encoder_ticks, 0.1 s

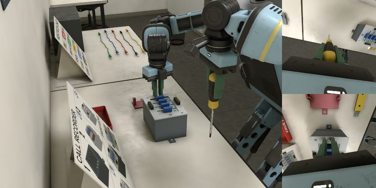R joints 102 22 -80 99 -101 98 -30, 478 -66 118, 0 -1 -100, -97 -25 1, 15. L joints 134 61 -86 110 -73 106 -127, 435 313 312, -1 0 -100, 1 -100 0, 29. Torso joints 426. Base. Camera 794 965 702, -20 -85 -48, -97 25 -4
3207,2303,1142,3173,902,3157,1707,15,3577,2737,1070,3302,1221,3260,604,29,426,0,0,2048

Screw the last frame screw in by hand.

3207,2303,1142,3173,902,3158,1706,12,3577,2737,1070,3302,1221,3260,604,0,426,0,0,2048
